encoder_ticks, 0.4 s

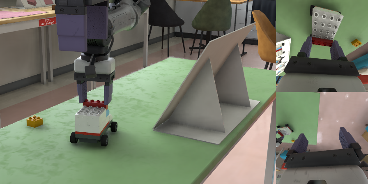R joints 27 61 -17 123 73 -114 41, 401 -381 1043, 0 0 -100, 0 -100 0, 94. L joints 49 26 -98 119 45 -87 8, 284 44 808, 0 -1 -100, -100 -1 0, 56. Torso joints 393. Base. Camera 602 -986 1151, -19 94 -29, 98 20 2
2351,2737,1850,3449,2883,753,2513,94,2606,2342,936,3405,2563,1061,2136,56,393,0,0,2048

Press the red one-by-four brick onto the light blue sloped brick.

2352,2738,1851,3450,2885,751,2514,94,2605,2343,933,3404,2560,1059,2137,47,392,0,0,2048
